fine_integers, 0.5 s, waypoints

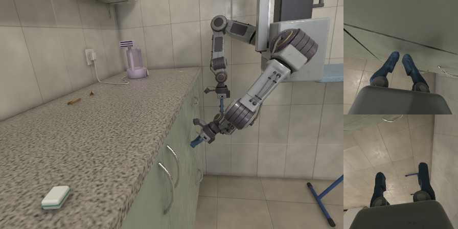R 264 -221 714, 0 -1 -100, 0 -100 1, 72. L 400 37 618, 75 0 -66, 0 -100 0, 7. Base. Camera 272 1000 1115, 21 -92 -33, -98 -20 -9
26410,-22068,71414,31345,10,45,7200,40041,3665,61850,28562,-53,13022,734,0,0,0

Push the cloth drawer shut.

26315,-22050,71393,31343,10,36,7200,33425,4596,63301,28650,-26,12916,6897,-9,-4,1
